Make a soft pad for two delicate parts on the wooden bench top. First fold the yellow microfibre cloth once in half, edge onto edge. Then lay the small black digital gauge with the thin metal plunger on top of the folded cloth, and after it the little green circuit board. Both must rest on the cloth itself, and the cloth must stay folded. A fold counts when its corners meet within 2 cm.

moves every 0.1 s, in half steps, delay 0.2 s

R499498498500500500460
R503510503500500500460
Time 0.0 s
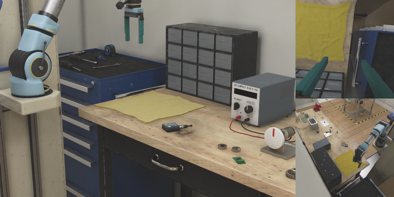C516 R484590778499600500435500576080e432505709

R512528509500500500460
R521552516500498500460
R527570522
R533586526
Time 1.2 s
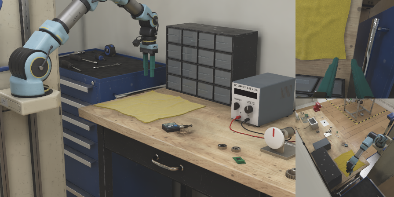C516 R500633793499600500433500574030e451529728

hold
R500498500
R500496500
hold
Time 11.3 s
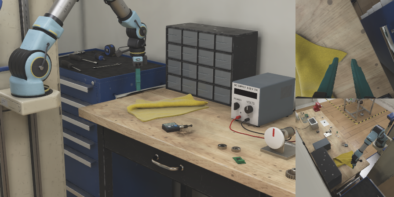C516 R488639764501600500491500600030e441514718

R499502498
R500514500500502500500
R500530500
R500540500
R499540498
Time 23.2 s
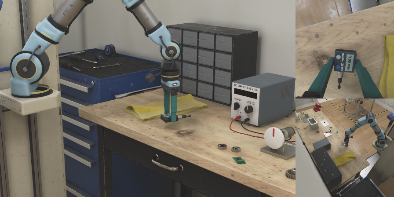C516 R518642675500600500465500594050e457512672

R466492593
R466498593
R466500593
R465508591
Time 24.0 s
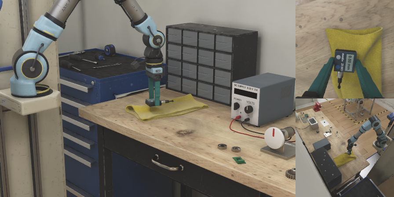C516 R503641715500600500465500594050e450509692

R496530508
R500524500
R499518498
hold
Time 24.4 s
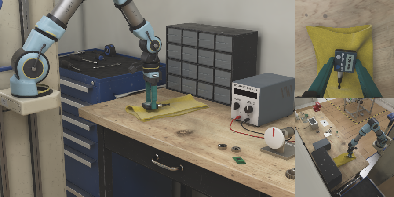C516 R501648719500600500465500594050e453513696

hold
hold
hold
R497502499500500500512
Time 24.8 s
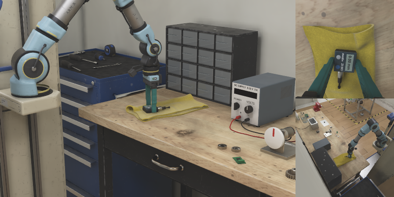C516 R501649719500600500465500594050e454513696

hold
R500500500
hold
hold
hold
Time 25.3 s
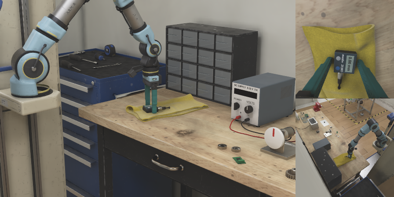C516 R501650719500600500465500594062e454513696

R499474498500500500504
R504450492
R519444465
R536454434500504500500
R549472408
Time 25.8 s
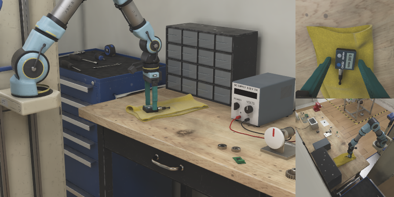C516 R502643718500600500465500594066e450509692

R557490392500504500500
R559500387498506501500
R559500387498506501500
R560500389500506500500
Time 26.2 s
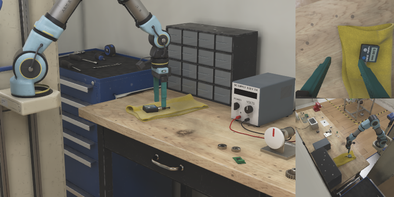C516 R513638698500600501468499595066e454510682

R561500386499506498500
R559500387
R560500389500504500500
R560498389500506500500
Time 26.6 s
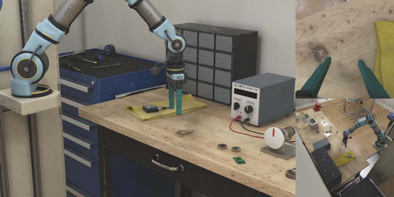C516 R525638677500600500472500596066e460513673

R559500387499506498500
R559500387499506498500
R560500389500506500500
R558498390498504501500
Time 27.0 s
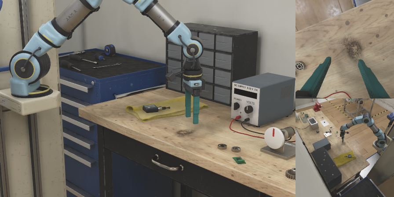C516 R538639653500600500475499597066e467521661

R558500390497504499500
R560500389499506498500
R560500389499506498500
R555500395499506498500
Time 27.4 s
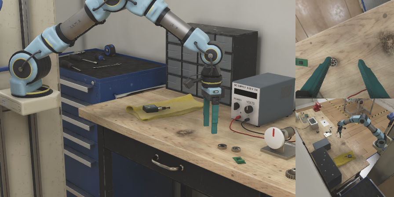C516 R553639626499600500479500598066e477537646

R552498402
R542498421499504498500
R530498447
R514498474
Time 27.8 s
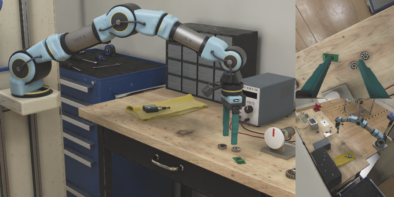C516 R565639604499600500483499599066e484558635

hold
hold
R500496500
hold
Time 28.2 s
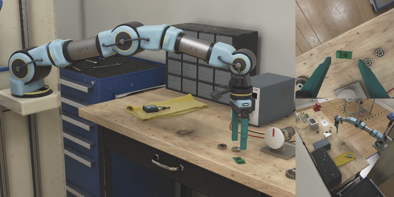C516 R567639599500600500484500599066e485563633

hold
R503520501
R504542501501498497500
R504552501
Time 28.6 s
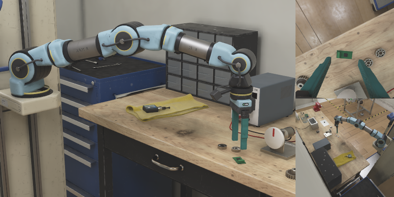C516 R568639598500600500484500599066e486564633

R502546499
R501536502499500498500
R498524501
R498510501
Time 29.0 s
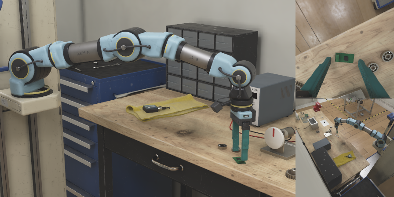C516 R569649599501600501483499599066e486569633

hold
hold
R498502501500500500494
hold
R499502498498500501494
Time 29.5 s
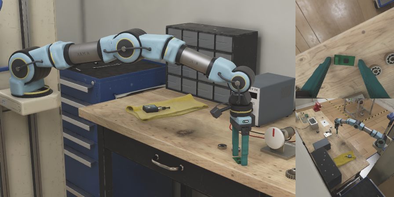C516 R569652599502600501483500599066e487569633

hold
R499502498499500498494
R499502498499500498500
R499502496500500500494
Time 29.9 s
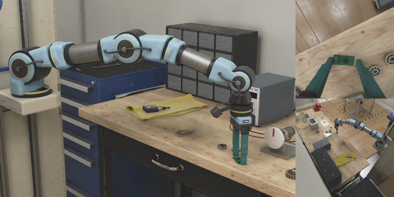C516 R569652599501600501483499598052e487569633

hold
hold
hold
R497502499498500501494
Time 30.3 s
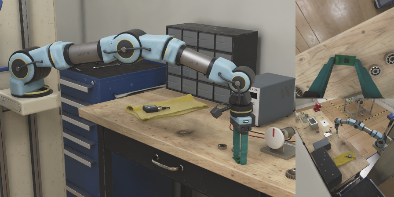C516 R569652599502600501483499598049e487569633

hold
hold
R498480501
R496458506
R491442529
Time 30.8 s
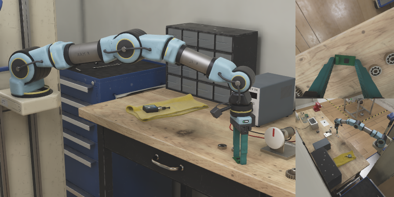C516 R569652599502600501483500599049e487569633

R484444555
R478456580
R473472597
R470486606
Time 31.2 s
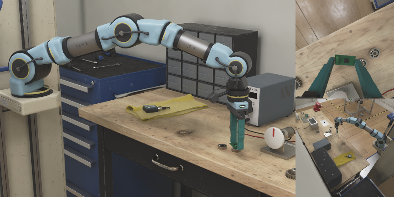C516 R566640609502600500483500599050e483552639

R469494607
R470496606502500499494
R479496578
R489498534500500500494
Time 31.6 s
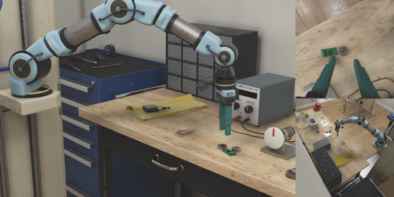C516 R560639629502600500483501599043e480540649

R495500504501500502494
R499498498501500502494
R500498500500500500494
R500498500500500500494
